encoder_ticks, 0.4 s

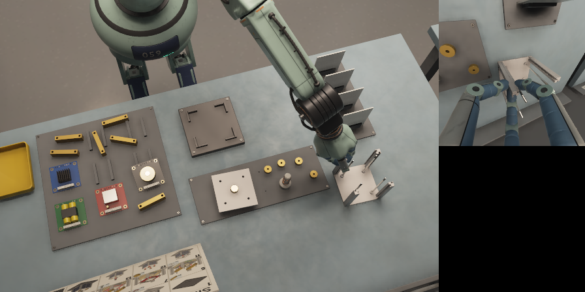R joints -26 46 70 15 36 -40, 611 355 85, 25 34 -91, 53 73 43, 7, tips 0 -14 146, 11 7 147, -6 3 145. Torso joints 280. Base. Camera 934 -64 1136, -39 12 -91, 29 96 0
1757,2569,2844,2217,2459,1596,7,0,-14,146,11,7,147,-6,3,145,280,0,0,2048

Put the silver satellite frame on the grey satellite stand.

1757,2554,2845,2214,2472,1601,0,0,-4,141,-6,-4,136,6,-3,138,280,0,0,2048
